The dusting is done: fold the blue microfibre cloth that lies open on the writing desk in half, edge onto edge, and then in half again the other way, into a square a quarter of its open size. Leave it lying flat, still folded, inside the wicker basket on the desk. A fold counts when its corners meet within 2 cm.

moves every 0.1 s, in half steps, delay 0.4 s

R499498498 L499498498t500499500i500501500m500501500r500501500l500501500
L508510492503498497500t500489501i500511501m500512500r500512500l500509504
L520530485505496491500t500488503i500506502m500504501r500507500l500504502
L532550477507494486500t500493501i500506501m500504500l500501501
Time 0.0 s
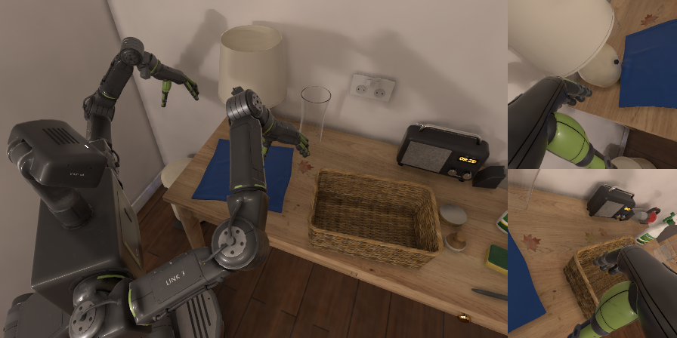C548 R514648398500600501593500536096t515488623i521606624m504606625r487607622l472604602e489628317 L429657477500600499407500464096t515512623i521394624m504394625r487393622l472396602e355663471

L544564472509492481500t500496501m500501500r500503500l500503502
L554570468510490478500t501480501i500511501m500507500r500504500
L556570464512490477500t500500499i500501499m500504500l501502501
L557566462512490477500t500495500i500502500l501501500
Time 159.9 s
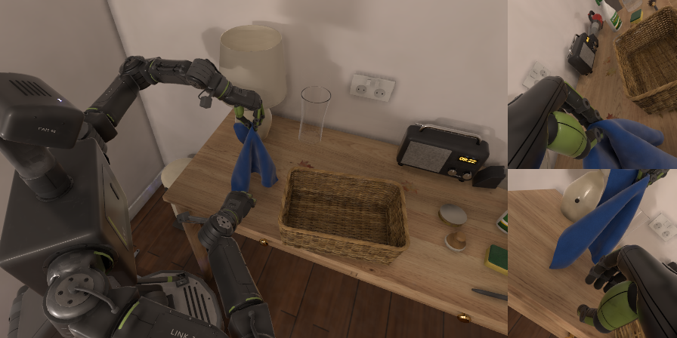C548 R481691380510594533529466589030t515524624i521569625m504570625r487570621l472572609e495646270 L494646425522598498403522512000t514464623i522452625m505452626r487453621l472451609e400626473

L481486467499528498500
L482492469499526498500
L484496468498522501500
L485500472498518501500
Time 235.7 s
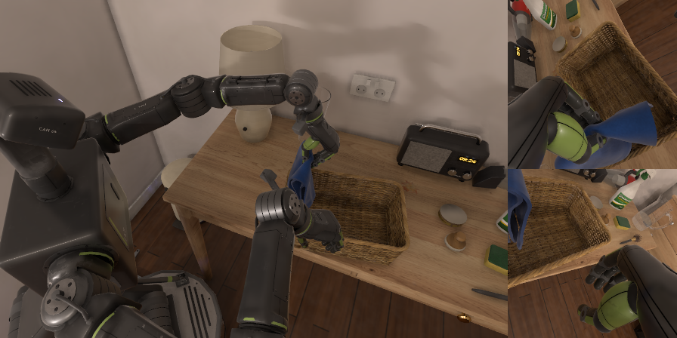C548 R529661337500600500595500531030t514525624i521569625m504570625r487570622l473572609e488620255 L533645388479598506405478523003t515472623i521454624m503455624r488453621l472412610e451610423

L428480516496532491500
L438494514496534495500
L447498513497536499500
L452502510497538499500
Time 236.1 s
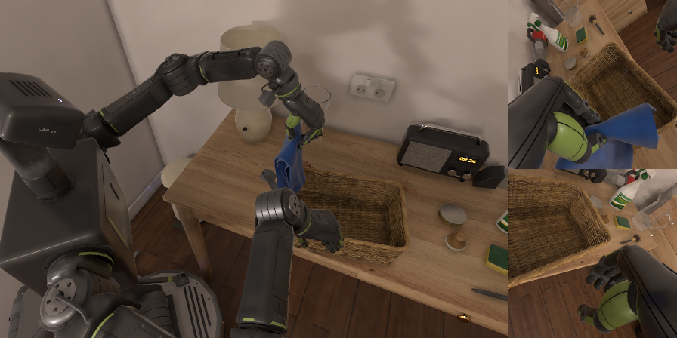C548 R529660337500600500595500531030t514525624i521569625m504570625r487570622l473572609e488620255 L519630392494600503408493539003t516472623i521454624m503455624r488453621l472412610e441607440

L454502509497538499500
L456502509497538499500e486516522
L459500507497536499500
L460500504497536499500
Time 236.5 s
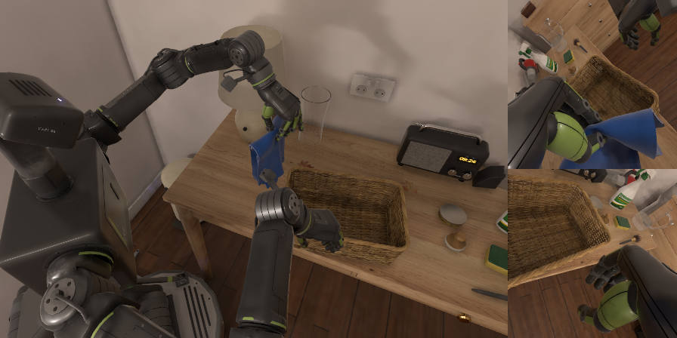C548 R529661337500600500595500531030t514525624i521569625m504570625r487570622l473572609e488620255 L508629394498600502421497561003t516471623i521453624m503455624r488453621l472412610e435612450

L460504498500536500500
L462504493500536500500
L463504490497538499500
L463506486497538499500
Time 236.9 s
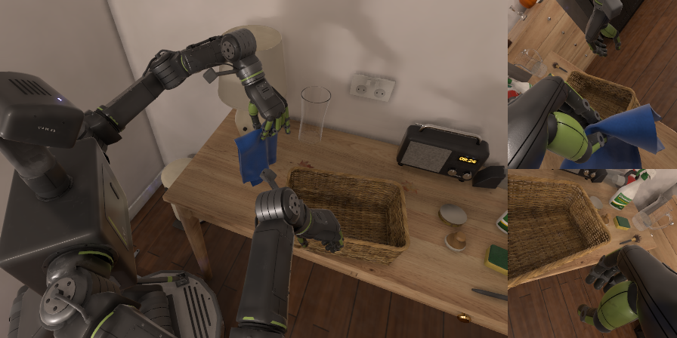C548 R529661337500600500595500531030t514525624i521569625m504570625r487570622l473572609e488620255 L499630396500600501441499581002t517471623i521453625m503455624r488453621l472412610e431616454

L465514485500536500500
L468518481501536502500
L467522480501536502500e510512493
L466524478500536500500
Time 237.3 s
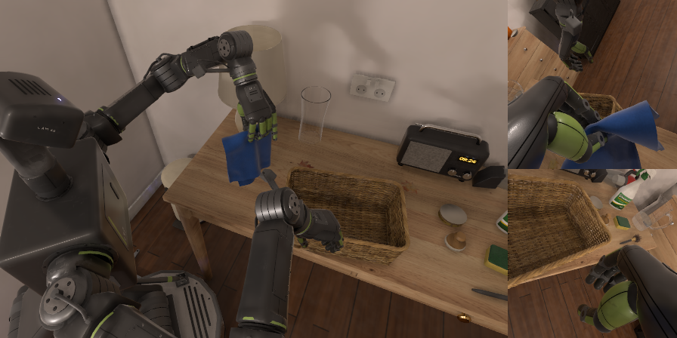C548 R529661337500600500595500531030t514525624i521569625m504570625r487570622l473572609e488620255 L492631394500600500462500592002t518471623i521453625m503455624r488453621l472412610e432620455

L466528478500536500500
L465532476500536500500
L466536473500536500500
L462540469500536500500
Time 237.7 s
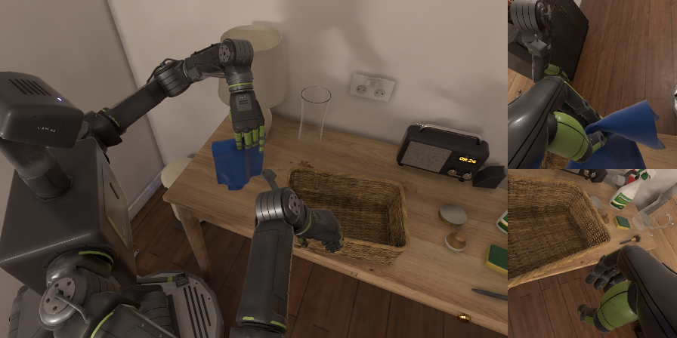C548 R529661337500600500595500531030t514525624i521569625m504570625r487570622l473572609e488620255 L485636390500600500488500599002t519471623i521453625m503456624r488453621l472412610e433623454

L459544461500532500500
L456550454500526500500e511528491
L457558447500520500500e511526491
L461566447500518500500
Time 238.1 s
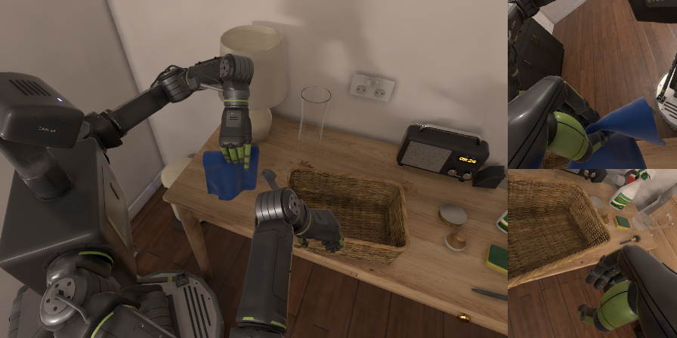C548 R529660337500600500595500531030t514525624i521569625m504570625r487570622l473572609e488620255 L477645383500600500519500598002t520471623i521453625m504456624r488453621l472412610e436629452

L467574455501516502500
L480582474500512500500
L492588492
L496592502
